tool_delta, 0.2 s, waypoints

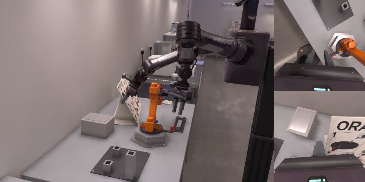R -73 550 1562, -54 84 -3, -6 0 100, 0. L 231 483 1250, -14 98 -11, -63 0 78, 32. Base. Camera 1525, 1 29 96, 100 -4 0

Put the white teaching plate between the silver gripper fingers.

R501504502500500500500 L500500500 B500500500
